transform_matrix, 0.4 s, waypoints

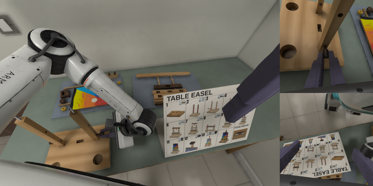R 252 -171 1222, 0 0 -100, 0 100 0, 128. L 306 203 858, 2 69 -72, 88 33 34, 13. Base. Head 10 50. Camera 146 13 1364, 63 11 -77, 17 -99 0
right matrix: -1.000 0.000 0.001 0.252 0.000 1.000 0.002 -0.171 -0.001 0.002 -1.000 1.222; gripper: 0.128
left matrix: -0.477 0.879 0.019 0.306 0.640 0.332 0.693 0.203 0.603 0.342 -0.721 0.858; gripper: 0.013
base: 0.000 0.000 0.000
head: 0.173 0.871

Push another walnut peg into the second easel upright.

right matrix: -1.000 0.000 0.001 0.253 0.000 1.000 0.002 -0.171 -0.001 0.002 -1.000 1.222
left matrix: -0.473 0.881 0.026 0.303 0.649 0.328 0.686 0.213 0.596 0.342 -0.727 0.858; gripper: 0.000
head: 0.181 0.869
